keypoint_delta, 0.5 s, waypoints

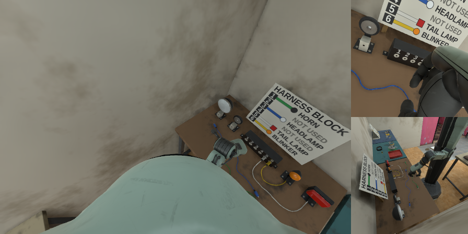R 309 799 305, -3 99 10, 96 0 29, 15, tips 22 32 129, 23 80 131, 8 52 89, -13 48 79. Base. Head 1 56. Camera 967, 0 83 55, 100 0 0

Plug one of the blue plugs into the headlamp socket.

R499500502496501498504501501t500499500i500500499m500500500r500500500 B619500501
